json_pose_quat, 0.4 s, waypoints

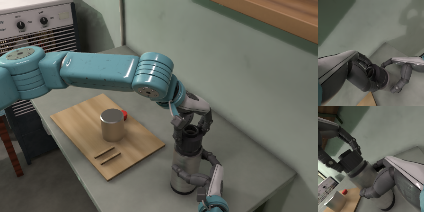R 621 47 104, 1 98 -17, 100 -1 1, 64, tips 15 9 124, 21 88 126, 4 88 125. L 623 51 191, 1 1 -100, -99 10 -1, 53, tips 14 -12 124, 21 -80 125, 4 -80 125. Camera 217 -274 673, 54 58 -61, 75 -65 4
{"right": {"position": [0.621, 0.047, 0.104], "rotation": [0.451, -0.542, -0.541, -0.458], "gripper": 0.064, "thumb": [0.015, 0.009, 0.124], "index": [0.021, 0.088, 0.126], "middle": [0.004, 0.088, 0.125]}, "left": {"position": [0.623, 0.051, 0.191], "rotation": [0.007, -0.670, 0.743, 0.001], "gripper": 0.053, "thumb": [0.014, -0.012, 0.124], "index": [0.021, -0.080, 0.125], "middle": [0.004, -0.080, 0.125]}}

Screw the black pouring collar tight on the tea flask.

{"right": {"position": [0.622, 0.047, 0.105], "rotation": [0.456, -0.542, -0.542, -0.453], "gripper": 0.050, "thumb": [0.018, 0.046, 0.116], "index": [0.020, 0.064, 0.123], "middle": [0.004, 0.073, 0.122]}, "left": {"position": [0.623, 0.050, 0.190], "rotation": [0.007, -0.595, 0.804, 0.000], "gripper": 0.038, "thumb": [0.016, -0.039, 0.119], "index": [0.021, -0.062, 0.122], "middle": [0.004, -0.070, 0.123]}}
